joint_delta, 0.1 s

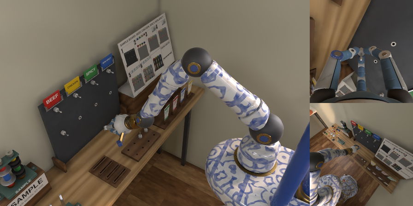R joints -8 46 9 109 36 -30 -27, 680 104 147, 78 -4 -63, 63 -3 78, 12, tips 0 -14 147, 12 7 146, -12 7 146. Torso joints 591. Base. Camera 38 791 1088, 39 -65 -65, -86 -51 0

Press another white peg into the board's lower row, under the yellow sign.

R504533525506432374554488t500512494i487492493m513492492 B500500500
